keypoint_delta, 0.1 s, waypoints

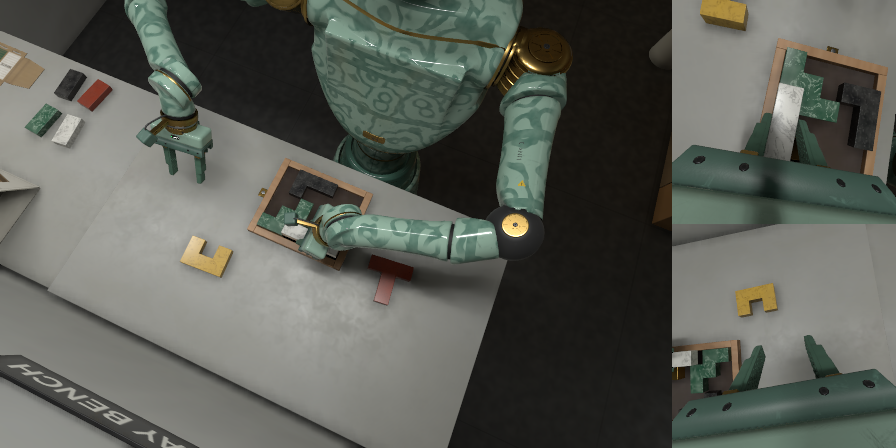R -323 806 368, -15 87 -46, -95 0 31, 55. L -62 895 251, -42 89 18, 41 0 91, 34. Base. Camera 1823, 1 96 30, 100 -1 0

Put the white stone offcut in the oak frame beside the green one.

R501501500 L500506501496500489504500507 B500500500
